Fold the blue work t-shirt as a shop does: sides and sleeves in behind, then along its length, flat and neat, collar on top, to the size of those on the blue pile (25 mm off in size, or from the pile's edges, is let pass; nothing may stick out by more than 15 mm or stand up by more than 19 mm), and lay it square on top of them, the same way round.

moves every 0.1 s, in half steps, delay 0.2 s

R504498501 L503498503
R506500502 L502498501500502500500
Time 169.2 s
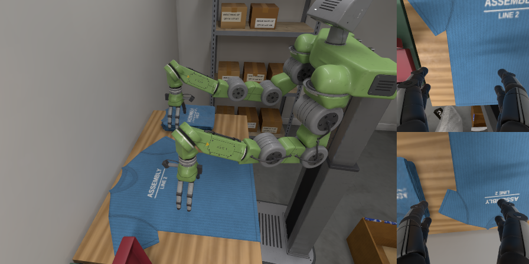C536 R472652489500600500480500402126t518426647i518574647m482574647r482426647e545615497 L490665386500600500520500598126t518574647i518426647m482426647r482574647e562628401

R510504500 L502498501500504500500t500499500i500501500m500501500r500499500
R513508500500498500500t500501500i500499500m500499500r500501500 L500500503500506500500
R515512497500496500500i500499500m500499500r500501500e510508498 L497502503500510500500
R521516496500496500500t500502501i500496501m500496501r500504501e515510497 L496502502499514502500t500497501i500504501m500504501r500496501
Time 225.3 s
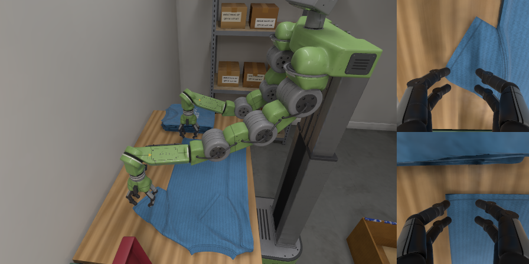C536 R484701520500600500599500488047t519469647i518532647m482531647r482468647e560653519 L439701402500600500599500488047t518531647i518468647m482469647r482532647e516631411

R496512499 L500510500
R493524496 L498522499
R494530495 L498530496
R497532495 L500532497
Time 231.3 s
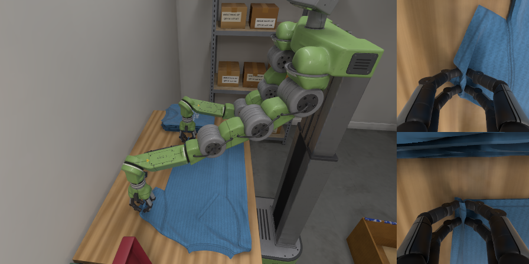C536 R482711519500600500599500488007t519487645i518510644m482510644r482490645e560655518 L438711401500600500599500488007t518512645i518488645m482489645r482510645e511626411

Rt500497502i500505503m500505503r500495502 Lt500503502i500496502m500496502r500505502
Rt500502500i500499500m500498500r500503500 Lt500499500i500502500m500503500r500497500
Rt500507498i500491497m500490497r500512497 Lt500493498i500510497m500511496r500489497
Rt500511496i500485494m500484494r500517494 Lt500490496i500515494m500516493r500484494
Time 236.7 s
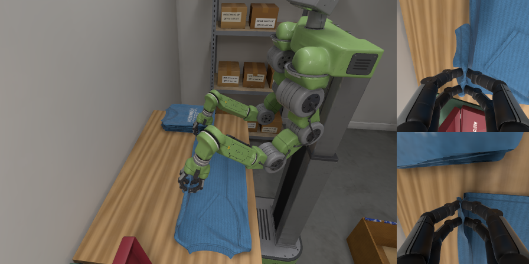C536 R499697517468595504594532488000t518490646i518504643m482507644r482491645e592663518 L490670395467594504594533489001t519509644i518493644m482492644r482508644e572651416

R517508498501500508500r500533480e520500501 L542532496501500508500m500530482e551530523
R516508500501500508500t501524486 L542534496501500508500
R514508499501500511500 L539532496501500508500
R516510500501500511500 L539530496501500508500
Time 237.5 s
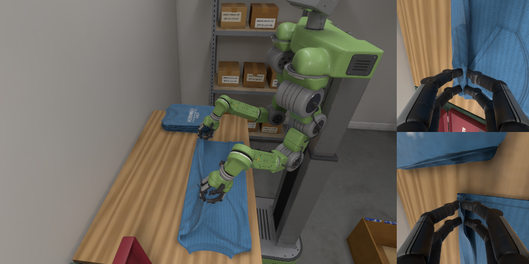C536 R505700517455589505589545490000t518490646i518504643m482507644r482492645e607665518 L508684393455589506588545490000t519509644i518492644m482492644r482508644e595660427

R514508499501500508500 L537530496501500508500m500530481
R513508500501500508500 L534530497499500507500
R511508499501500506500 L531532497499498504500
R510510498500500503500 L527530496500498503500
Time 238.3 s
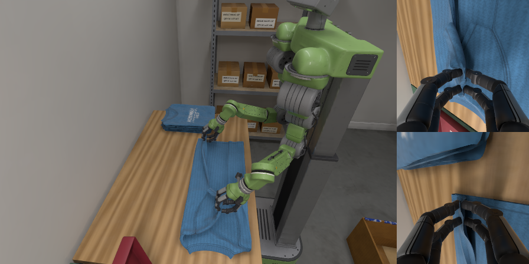C536 R510704516448585506584553490000t518490646i518504643m482507644r482492645e618664520 L522697391447584506584554491000t519509644i518492644m482492644r482508644e605659444

R503506500 L508520499
R503504500 L506516499
R503504500 L506514499
L503510500
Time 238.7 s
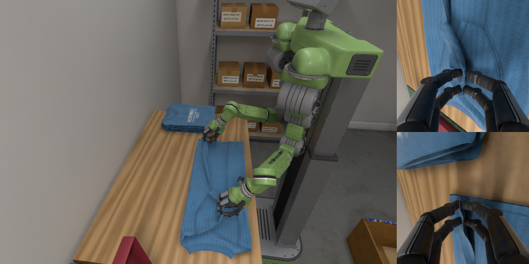C536 R511706516448585506584553490000t518490646i518504643m482507644r482492645e619664520 L525702391447585506584553491000t519509644i518492644m482492644r482508644e605658447

L501506498
L501504498
R500500500
hold
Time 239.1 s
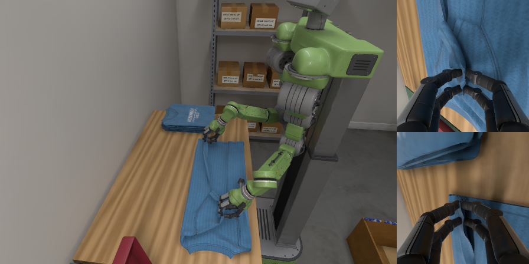C536 R511706516448585506584553490000t519490646i518504643m482507644r482492645e620664520 L525705391447585506584553491000t519509644i518492644m482492644r482508644e605658447

R500500500
hold
hold
L500500500
R498498499 L497500500
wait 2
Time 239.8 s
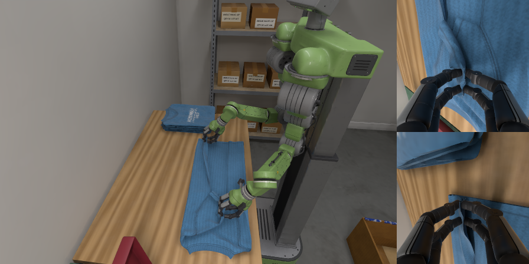C536 R511707516448585506584553490000t519490646i518504643m482507644r482492645e619664520 L525705391447585506584553491000t519509644i518492644m482492644r482508644e605658447

R500500500
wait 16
R506502499500500497500 L504502498500502497500
R510504500498500493500 L505506497499502492500
R511504499499500489500 L504506498499500489500
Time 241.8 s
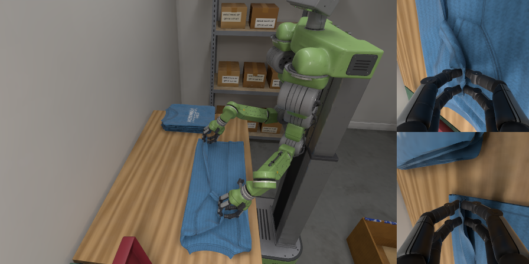C536 R511706516448585506584553490000t519490646i518504642m482507644r482492645e619664520 L525705391447585506584553491000t519509644i518492644m482492644r482508644e605659447

R510502498499500486500i500474484m500469481r500532480 L503506500499500486500t500482490i500526484m500528483r500472484
R506502499499500486500t500518490i500481490m500476487r500525486 L503504500498502483500t500484492i500523487m500525486r500475486
R502502501498500483500t500506497i500497499m500493497r500508496 L503502500498502483500t500485493i500522488m500524487r500477488
R502500501498500480500t500495500i500511504m500507502r500493501 L501500498497500482500t500490496i500515493m500517492r500483492
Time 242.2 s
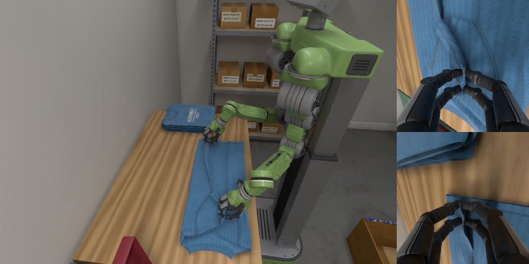C536 R513707516454589505588546489000t519490646i518504642m482507645r482492645e617664520 L526707390454589506588546490000t519509644i518492644m482492644r482508644e605659444

R501498498498500480500t500496500i500511504r500494501 L500500500497500482500t500499500i500502499m500503498r500497499
R500500500497500482500t500490501i500517504m500513502r500487502 L502498501498500483500t500511502i500488502m500489502r500511502
R500500500498500483500t500496501i500507502m500506501r500495501 L502498501498500483500t500507502i500491502m500492502r500508502
R501498498498500483500t500494500i500507500m500507500r500493500 L503500500498500483500t500511501i500487502m500487502r500513502
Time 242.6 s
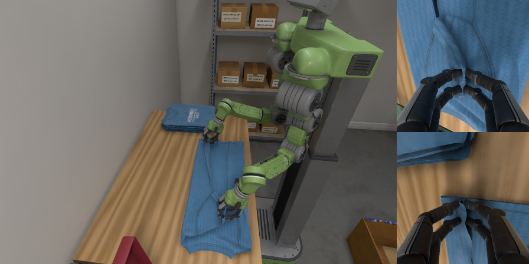C536 R514708516467594504593534489009t519487646i518511646m482512646r482488646e610664519 L527707390467594504593534488001t519509645i518492644m482492645r482509645e604660438

R503498500499500486500t500493500i500507499m500507500r500493500 L501498498499500486500t500510501i500489501m500489501r500511501
R502498501499500492500i500506499r500493500 L500498500499500492500t500508500
Rm500504500 Lt500503500i500496500
hold
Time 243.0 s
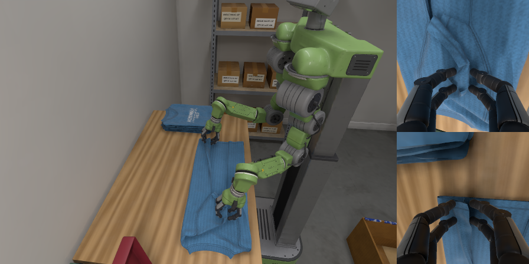C536 R514708515478598503597522488028t519478647i518522647m482521647r482479647e603664518 L527707390478598503597522488027t519522647i518478646m482479647r482521647e602661433

hold
hold
hold
hold
hold
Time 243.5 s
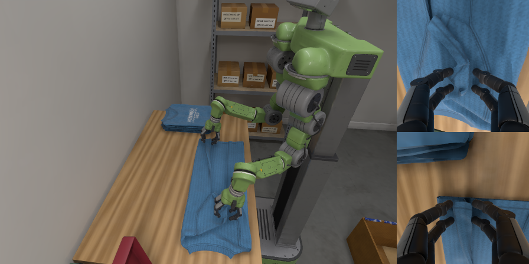C536 R514708515479598502597521488035t519475647i518525646m482525647r482474647e602664518 L527707390479598503597521488035t519525647i518475646m482475647r482526647e601661432

R500498500500500497500 L502500501500500497500
R498496496499500486500 L496496512500500484500
R495492493497500472500 L489490520497500472500
R494494492496500463500 L484492520495500465500
R492498494496500463500 L485498519496500463500
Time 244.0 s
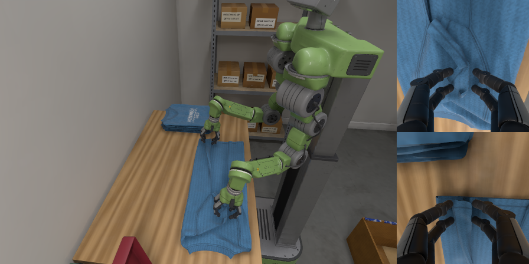C536 R514707515487599502598513488035t519474647i518525646m482525647r482474647e599664518 L527706392487599502598513488035t519525647i518475646m482474647r482526647e600661430

R494500495497500466500 L490502512497500466500
R500500497496500471500 L496504507496500471500
R510500498496500479500 L510502503498500480500
R518500497497500487500 L522500502499500492500
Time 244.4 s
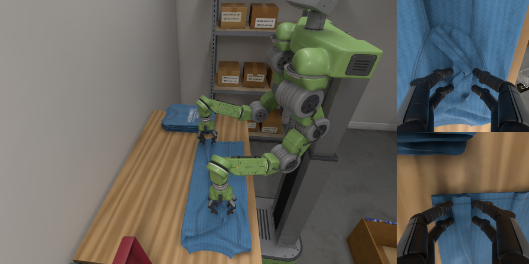C536 R513707513514599499598486488035t519474647i518525646m482525647r482474647e582659517 L524706395514599498598486488035t519525647i518475646m482474647r482526647e589658422

R525498497499500494500 L528498500500500497500
R530498498e521492499 L533498498
R531500497e527490501 L533500498
R528500497e527490501 L531502500e513500506
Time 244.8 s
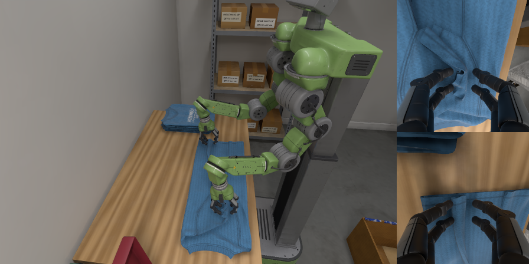C536 R517707513522598498597478488035t519474647i518525646m482525647r482474647e579655517 L529706395521598497597479488035t519525647i518475646m482474647r482526647e588656421

R528500497e528492500 L533502498502500501500
R531502497 L534502499500500503500
R532502495 L535500498499500504500
R532500495e530492501 L534500497501500506500e530516517
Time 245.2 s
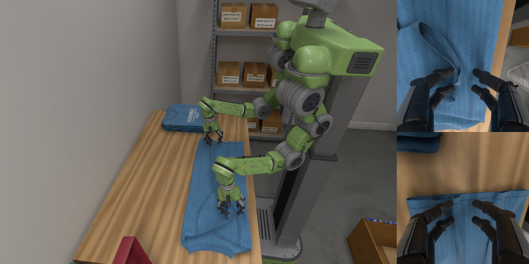C536 R524707512522598498597478488035t519474647i518525646m482525647r482474647e586653517 L536707395520598498597480488035t519525647i518475646m482474647r482526647e593656424

R533500498e533490501 L535500498502500504500e528518520
R533502498500500503500e517494501 L535500495499500504500e525512520
R500500500500500500500 L500500500500500500500
R489500501
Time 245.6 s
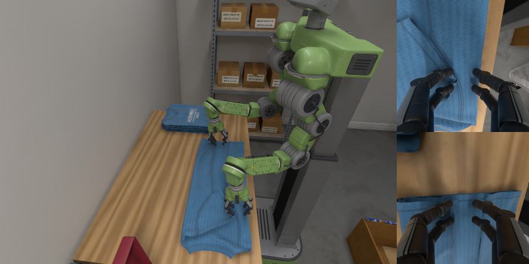C536 R530707511521598498597479488035t519474647i518525646m482525647r482474647e593652518 L543707394516599498598484488035t519525647i518475646m482474647r482526647e600658428

L492500501
R500500500
hold
hold
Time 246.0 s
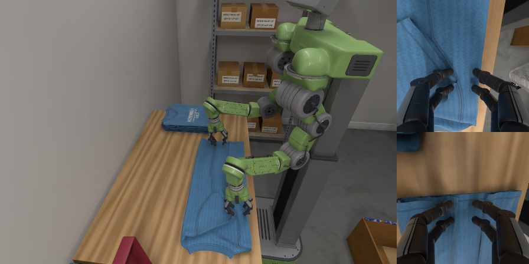C536 R529708511522598498597478488035t519475647i518525646m482525647r482474647e593652518 L542707394516599498598484488035t519525647i518475646m482474647r482526647e600659428

hold
hold
hold
R503496500500500503500 L500496500500500503500
R504492501t500499500i500501500m500501500 L501492498t500501500i500499500
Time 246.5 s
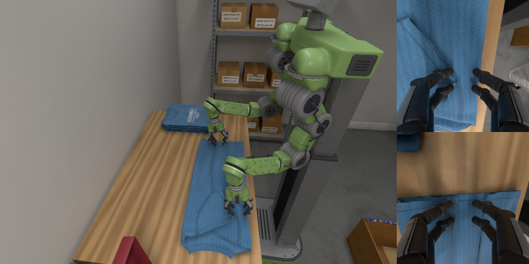C536 R530707511522598498597478488035t519475647i518525646m482525647r482474647e593652518 L542707394516599498598484488035t519525647i518475646m482474647r482526647e600659428

R507486501501500506500 L504486498501500506500m500499500
R503500500500500500500t500499500i500501500m500502500r500499500 L503498500500500500500t500502500i500499500r500501500
R500506500i500501500m500501500 L502506501i500499500
Lm500499500
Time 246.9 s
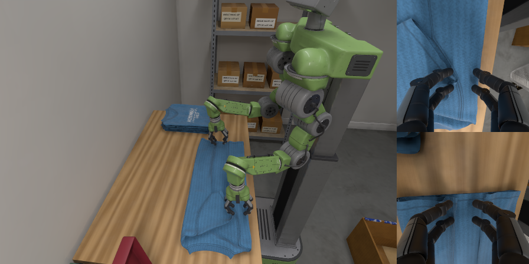C536 R530706512519598498597481488036t519474647i518526646m482526647r482474647e595652518 L542705394514599499598486488036t519526647i518474646m482474647r482526647e601659428

Rr500499500
hold
hold
R503494500 L502494501
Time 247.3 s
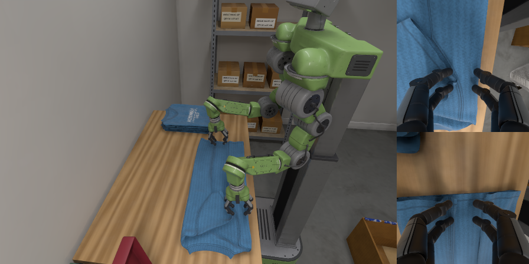C536 R530707511521598498597479488037t519473647i518527646m482527647r482473647e594652518 L542706394515599499598485488038t519527647i518473646m482473647r482526647e601659428

R502482501e500482500 L500480500e500482500
R500466500e500466500 L501464498e500466500
R501452498e500456500 L503454500e500456500
R503448500e500454500 L502450501e500454500
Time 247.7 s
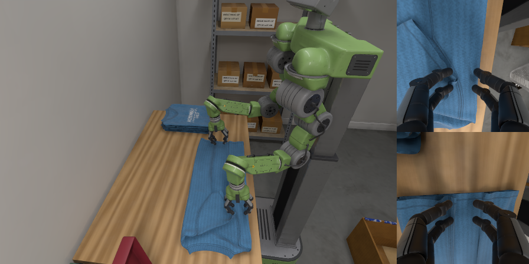C536 R530705512520598498597479488037t519473647i518527646m482527647r482473647e594650518 L542704394515599498598485488038t519527647i518473646m482473647r482526647e600657428

R502452501e500454500 L502452501e500454500
R502456501e500456500 L502456501e500456500
R502460501e500458500 L500460500e500458500
R502472501e502464501 L500470500e500464500
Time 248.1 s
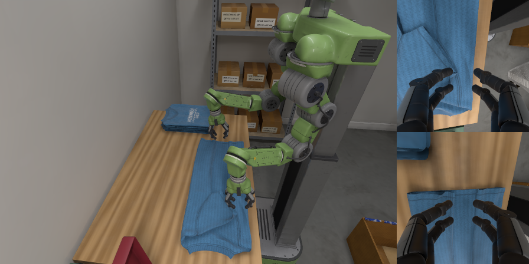C536 R530694511520598498597479488037t519473647i518527646m482527647r482473647e593640518 L542694394515599499598485488038t519527647i518473646m482473647r482526647e600647428

R500500500e500500500 L500500500e500500500
hold
L503502500
hold
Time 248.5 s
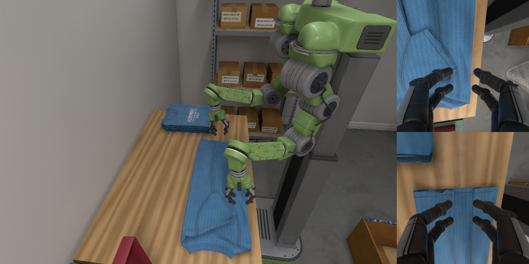C536 R530689512520598498597479488037t519473647i518527646m482527647r482473647e593634518 L542689394515599499598485488038t519527647i518473646m482473647r482526647e600641428

hold
Ri500499500r500501500 L500500500
R500498500 L494500498
R496498499500502503500 L487498494500502503500
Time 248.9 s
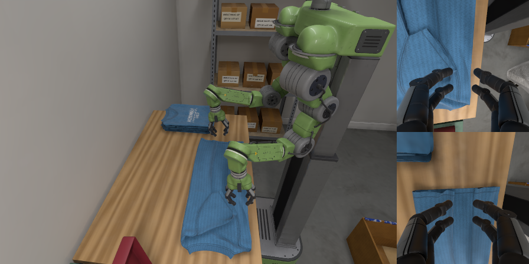C536 R530690512521598498597479488037t519473647i518527646m482527647r482473647e593635518 L542689394515599499598485488038t519527647i518473646m482473647r482526647e600642428

R490496497502504504500 L476498491e485498493
R485496496502506504500t500499500i500501500r500499500 L468498489501504506500i500499500r500501500e478496489
R479496494501506506500 L459498487501506506500
R478496492501508508500i500502500m500501500 L452498486502506507500t500501500m500499500r500501500
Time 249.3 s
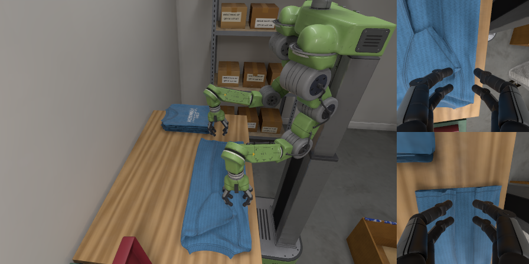C536 R528689511519598498597481486037t519473647i518526646m482527647r482474647e593636517 L538689393514599499598486487038t519527647i518473646m482473647r482527647e598642427

R472492490502510510500r500499500 L442496486502508510500
R469492488502510510500t500499500m500502500r500498500 L435496488501508511500i500499500m500498500r500501500
R466490485501512511500i500501500 L428494493501508511500
R464490484501512511500t500499500i500501500 L424494498501510511500t500501500i500499500r500502500e454498481
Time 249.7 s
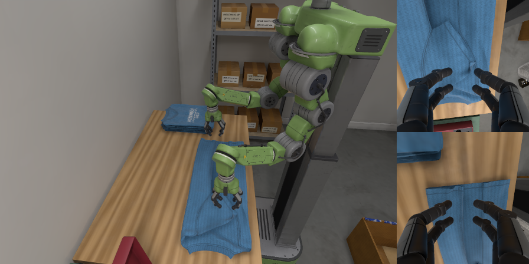C536 R522688509513599499597487480039t519472647i518528646m482527647r482473647e590637517 L526689390508600500598492481040t519528647i518472646m482472647r482527647e590643423

R463490482502514510500 L424494505500512510500r500501500
R463490482502514507500 L424492511501514508500
R463488482502514504500 L425490516501516506500
R462488480500516503500t500499500i500501500m500501500r500499500 L425490522500516503500i500499500m500499500r500501500
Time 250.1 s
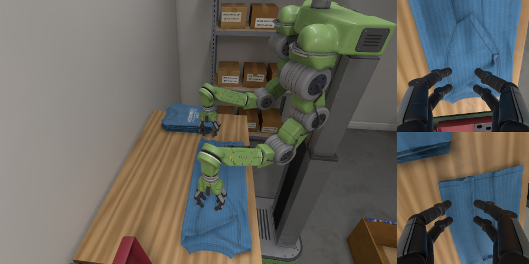C536 R513686505506600499595494470041t519471647i518529646m482529647r482471647e586638516 L508688390501600500596499473041t519529647i518471647m482471647r482529647e579643418

R462486477500516503500 L426488527502516501500
R462486477500516503500 L425486535502518501500
R462486474500516503500 L426484540499518502500
R462484474500516503500t500499500i500501500 L428484544499516502500t500501500i500499500
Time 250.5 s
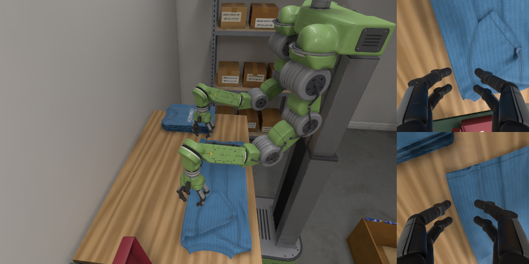C536 R504684500504600500591496459043t519471647i518529646m482529647r482471647e577637514 L491686395501600500592499461042t519529647i518471647m482470647r482529647e565641415

R462484474499516502500 L429482553500516503500
R462482471499516502500 L429480558500518503500
R461482468500516503500 L430478564502518501500
R461482468500516503500m500501500r500499500 L430478570502516501500t500501500m500499500r500501500
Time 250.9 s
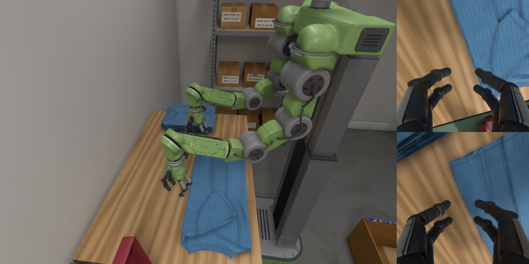C536 R495681494503600499585497448044t519470647i518530646m482530647r482470647e568635511 L474683405500600500586500449044t519530647i518470647m482470647r482530647e551636415

R463482467500514503500 L432478574500516503500e436472528
R464480468500514503500e476494488 L435476576500516503500e438472529
R467482471500514503500 L442476574502514501500
R469482472499512502500 L449478572502512501500
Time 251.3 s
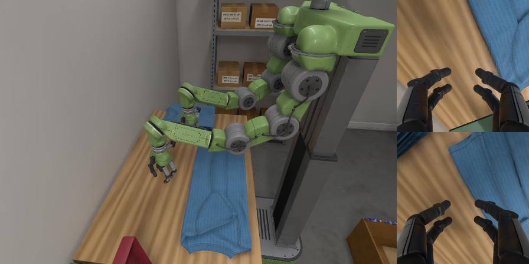C536 R486677487502600500578499438044t519470647i518530646m482530647r482470647e559633507 L458679421500600500579499438045t519531647i518470647m482470647r482530647e536630420

R475484474499510502500 L457482566500512503500
R479486478500508503500t500499500i500501500 L463484558500510503500i500499500
R484488482500508503500 L471484548500508503500
R489490486499506502500 L477486541502506501500
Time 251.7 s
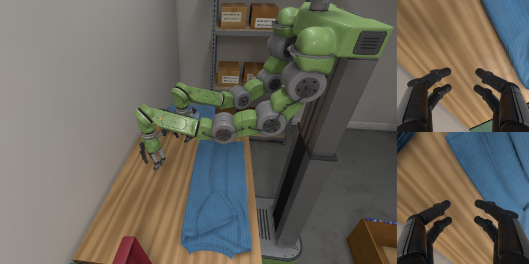C536 R478674480500600500572500431045t519469647i518530646m482530647r482470647e550628503 L446675437500600500572500431045t519531647i518470647m482469647r482530647e522620428

R493494489500504500500 L485490531502506501500
R495494493500504500500 L491492521
R498496496 L497496510
hold
